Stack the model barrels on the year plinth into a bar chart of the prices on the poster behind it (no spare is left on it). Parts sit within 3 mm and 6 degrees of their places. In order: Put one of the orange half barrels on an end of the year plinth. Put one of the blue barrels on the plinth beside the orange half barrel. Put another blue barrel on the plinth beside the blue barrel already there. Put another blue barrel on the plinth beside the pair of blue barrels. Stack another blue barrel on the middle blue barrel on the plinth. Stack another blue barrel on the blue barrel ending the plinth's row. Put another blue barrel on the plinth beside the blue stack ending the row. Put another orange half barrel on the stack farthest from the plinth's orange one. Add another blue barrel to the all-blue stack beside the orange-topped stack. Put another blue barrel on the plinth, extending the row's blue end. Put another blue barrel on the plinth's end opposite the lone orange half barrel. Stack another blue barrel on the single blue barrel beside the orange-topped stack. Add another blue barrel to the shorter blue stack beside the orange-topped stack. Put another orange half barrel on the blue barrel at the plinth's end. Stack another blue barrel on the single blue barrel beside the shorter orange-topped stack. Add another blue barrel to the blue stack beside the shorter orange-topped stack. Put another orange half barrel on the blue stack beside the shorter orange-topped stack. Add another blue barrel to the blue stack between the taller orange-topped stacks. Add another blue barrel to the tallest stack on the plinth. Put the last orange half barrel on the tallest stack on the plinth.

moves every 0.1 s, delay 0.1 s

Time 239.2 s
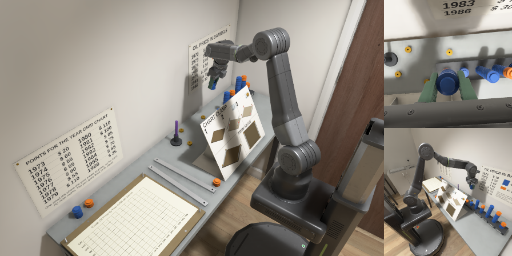C539 R533703584478596515560501580033e575609496

R535493538
R536492540
R537492540
R539492540
R540493539
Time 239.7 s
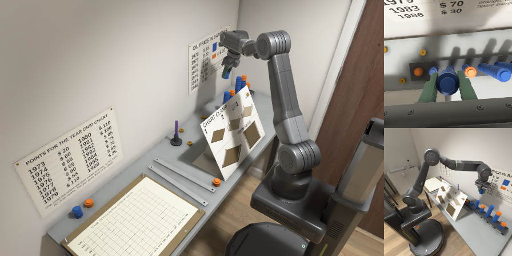C539 R553699607478597515560501580033e581617510

R540494538
R535497532
R529501525
R518504516
R509506508
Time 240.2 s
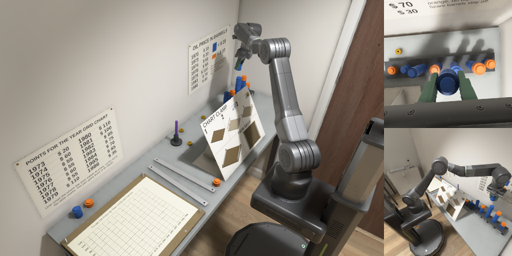C539 R572698626478597515560501580033e588629525

R503504502
hold
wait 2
R500499499
R500500499
R500507498501500500500
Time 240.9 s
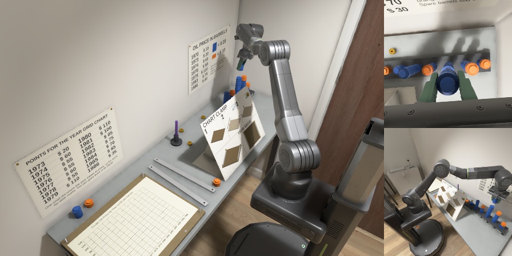C539 R574700629478596515560501580033e589632528

R500515498
R500520498501500499500
R500522499
R500517499
R501512499
